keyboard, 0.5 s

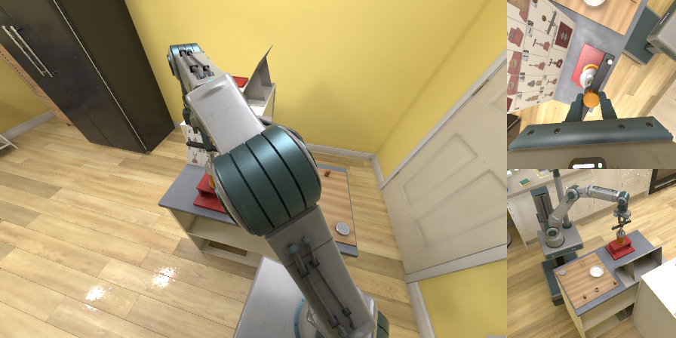R -148 345 432, -1 100 0, 22 0 -98, 29. Camera 1464, 0 74 67, 100 0 0

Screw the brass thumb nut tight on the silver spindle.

> e34 x28
